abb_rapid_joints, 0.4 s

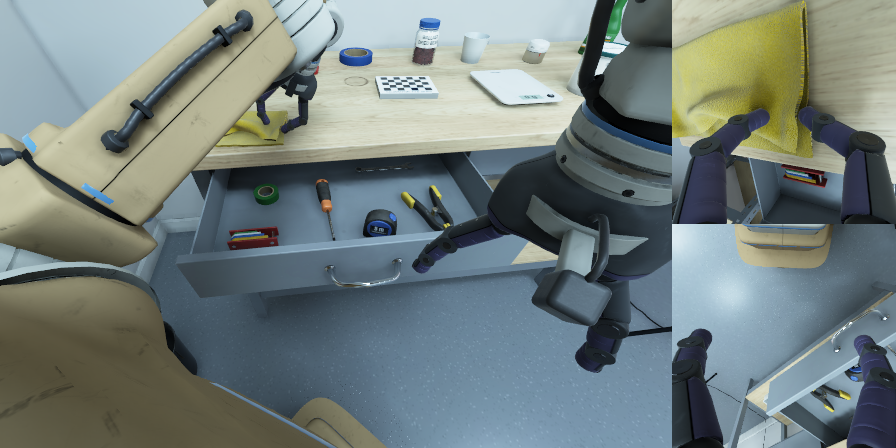R joints 139 -11 -89 87 -84 45 100, 284 12 258, 0 0 -100, 0 100 0, 126, tips 0 -74 146, 0 74 147. L joints 115 -2 112 51 64 53 -27, 485 526 180, -14 47 -87, 54 -70 -46, 26, tips 0 21 146, 0 -21 147. Torso joints 375. Camera 99 51 496, 53 42 -74, 62 -79 0
T_ROB_R: MoveAbsJ [139.0,-10.6,-88.7,86.8,-84.0,44.5,100.3], vmax, fine, tool0;
T_ROB_R: g_MoveTo 126.1;
T_ROB_R: Set_thumb [0.0,-74.4,146.1];
T_ROB_R: Set_index [0.0,73.6,146.7];
T_ROB_L: MoveAbsJ [115.3,-2.5,112.1,51.4,63.7,53.3,-26.6], vmax, fine, tool0;
T_ROB_L: g_MoveTo 25.8;
T_ROB_L: Set_thumb [0.0,21.5,146.0];
T_ROB_L: Set_index [0.0,-20.9,146.6];
Set_torso [374.8];

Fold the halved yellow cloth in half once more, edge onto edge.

T_ROB_L: MoveAbsJ [116.2,-3.8,108.8,57.2,64.9,45.6,-28.6], vmax, fine, tool0;
T_ROB_L: g_MoveTo 26.0;
T_ROB_L: Set_thumb [0.0,21.7,146.0];
T_ROB_L: Set_index [0.0,-20.6,146.2];
